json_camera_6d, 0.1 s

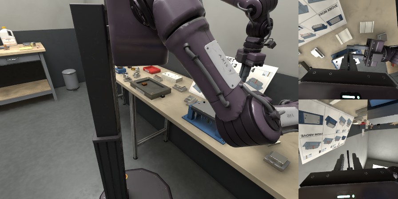R 412 -36 715, -13 -50 86, -99 6 -12, 26. L 411 -90 686, -1 87 49, 13 49 -86, 5. Base. Camera 510, 1 -87 -49
{"right": {"position": [0.412, -0.036, 0.715], "rotation": [-0.008, 0.867, 0.499, -0.991, 0.059, -0.119], "gripper": 0.026}, "left": {"position": [0.411, -0.090, 0.686], "rotation": [0.992, -0.056, 0.117, 0.129, 0.491, -0.862], "gripper": 0.005}, "base": [0.000, 0.000, 0.000]}

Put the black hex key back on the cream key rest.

{"right": {"position": [0.412, -0.037, 0.715], "rotation": [-0.008, 0.867, 0.499, -0.991, 0.060, -0.119], "gripper": 0.000}, "left": {"position": [0.411, -0.090, 0.686], "rotation": [0.992, -0.056, 0.117, 0.129, 0.491, -0.862], "gripper": 0.004}, "base": [0.000, 0.000, 0.000]}
